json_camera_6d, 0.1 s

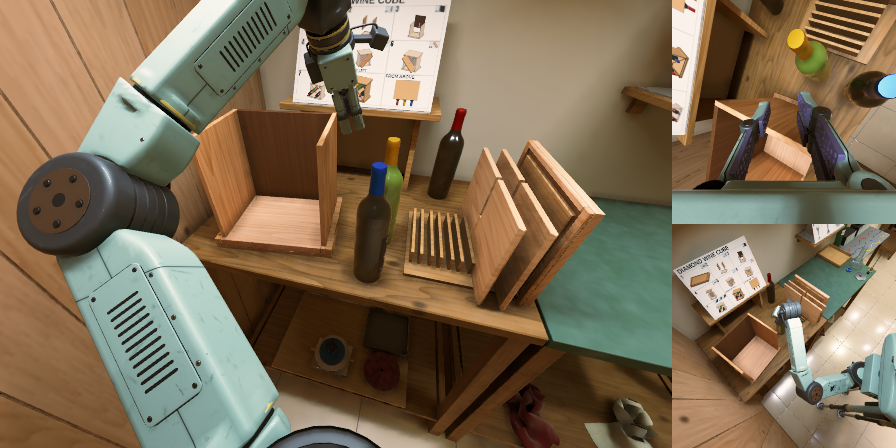R 28 -218 511, 24 39 89, 16 89 -43, 35. Base. Camera 508, 0 -78 -63
{"arm": {"position": [0.028, -0.218, 0.511], "rotation": [0.956, -0.249, -0.153, 0.163, 0.888, -0.429], "gripper": 0.035}, "base": [0.000, 0.000, 0.000]}

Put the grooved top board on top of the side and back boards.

{"arm": {"position": [0.079, -0.199, 0.495], "rotation": [0.903, -0.390, -0.178, 0.303, 0.875, -0.377], "gripper": 0.035}, "base": [0.000, 0.000, 0.000]}
